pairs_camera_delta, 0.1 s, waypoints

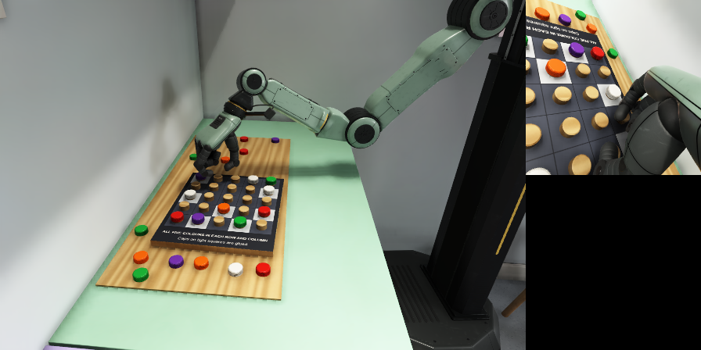R -122 -4 978, -3 88 48, -79 28 -55, 21, tips 22 28 128, 23 84 130, 8 52 90, -13 48 80. Base. Camera 527, 1 -88 -48

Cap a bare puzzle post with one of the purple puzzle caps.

position x=+66 y=-65 z=+121 rotation rx=+0.2 ry=+0.0 rz=-1.0 grip=-1 thumb thumb_x=+0 thumb_y=-1 thumb_z=+0 middle middle_x=+0 middle_y=+0 middle_z=+0 ring ring_x=+0 ring_y=+0 ring_z=-2
